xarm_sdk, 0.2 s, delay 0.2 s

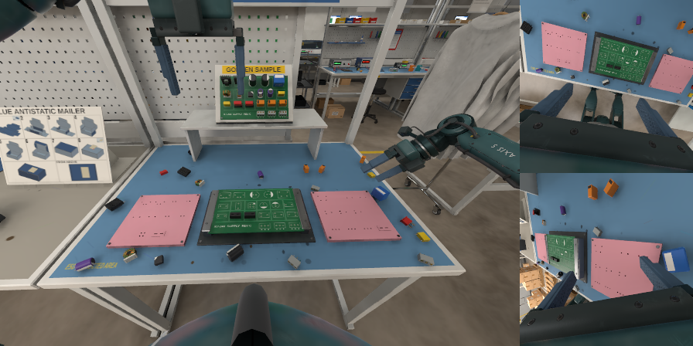R 535 -379 129, 14 62 -77, 28 -78 -57, 110. L 465 83 401, 0 0 -100, 0 -100 0, 110. Base. Camera 115 -3 478, 78 -2 -63, -3 -100 0
right.set_servo_cartesian([534.9, -379.0, 129.1, -143.7, -16.4, 7.9])
right.set_gripper_position(850)
left.set_servo_cartesian([464.9, 82.9, 401.3, -180.0, 0.0, 0.0])
left.set_gripper_position(850)
base.move(0.0, 0.0, 0.0)

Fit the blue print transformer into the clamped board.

right.set_servo_cartesian([542.6, -417.2, 117.7, -162.7, -8.8, 17.8])
left.set_servo_cartesian([465.0, 83.0, 401.2, -180.0, 0.0, 0.0])
